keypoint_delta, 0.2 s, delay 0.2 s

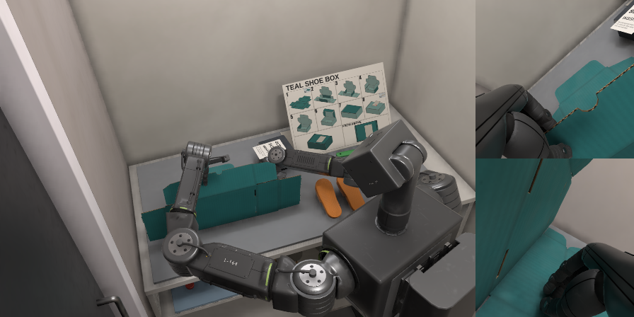R -74 1172 1067, -24 91 -33, -93 -31 -19, 4, tips 13 31 104, 17 48 105, 4 48 106, -10 49 102, -23 50 92. L -196 979 999, 2 100 -7, 30 -7 -95, 0, tips 13 -24 104, 17 -35 103, 4 -35 103, -10 -38 102, -24 -41 92. Base. Camera 1203, -6 67 74, 100 9 0

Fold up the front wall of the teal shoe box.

R501503493512509516486500509t498485502i501500500m500501500r500500500l500501500 L513503477494501512494499512t506471488i498511493m502513489r500500500l501501500 B500500500
